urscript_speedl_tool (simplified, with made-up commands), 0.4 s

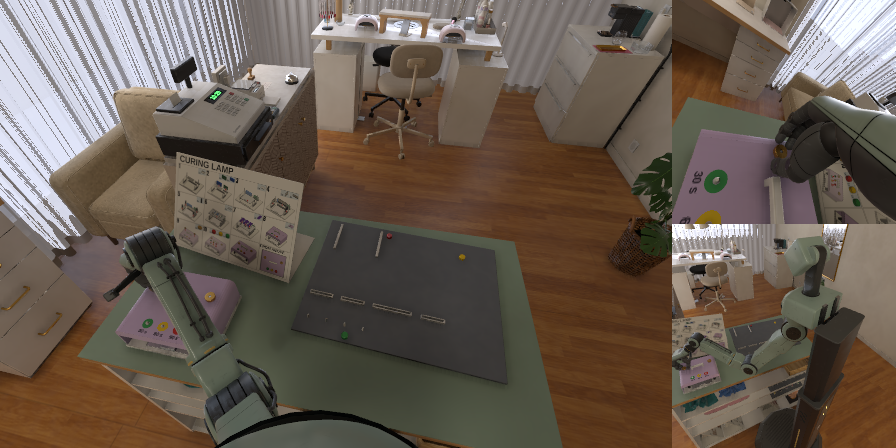R -468 706 468, -2 100 3, -77 -3 63, 26, tips 20 34 149, 31 79 150, 8 79 149, -13 48 78. Base. Camera 816, 0 72 70, 100 0 0

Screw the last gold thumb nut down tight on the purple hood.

speedl(in_tool([-0.003, 0.001, 0.000, 0.01, 0.03, -1.38]), a=5)
rq_move(198)
set_thumb([0.000, 0.000, 0.000])
set_index([0.000, 0.000, 0.000])
set_middle([0.002, 0.000, 0.003])
set_ring([0.000, 0.000, 0.000])
set_base([0.000, 0.000, 0.000])
